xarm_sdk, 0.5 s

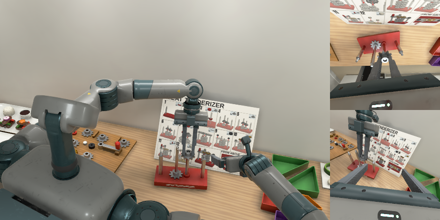R 608 -274 228, 65 53 -54, 63 -78 0, 128. L 624 -91 160, -31 -14 -94, 40 -91 0, 25. Base. Camera -460 -565 1169, 73 39 -57, 49 -87 2
right.set_servo_cartesian([608.2, -273.5, 227.9, 179.8, -57.0, 39.2])
right.set_gripper_position(850)
left.set_servo_cartesian([624.3, -91.2, 160.2, -179.9, 19.9, 23.9])
left.set_gripper_position(166)
base.move(0.0, 0.0, 0.0)

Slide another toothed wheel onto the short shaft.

right.set_servo_cartesian([608.2, -273.5, 227.8, 179.8, -57.0, 39.2])
left.set_servo_cartesian([624.3, -91.2, 141.0, -179.9, 19.9, 23.9])
left.set_gripper_position(0)
base.move(-0.2, 0.2, 0.0)
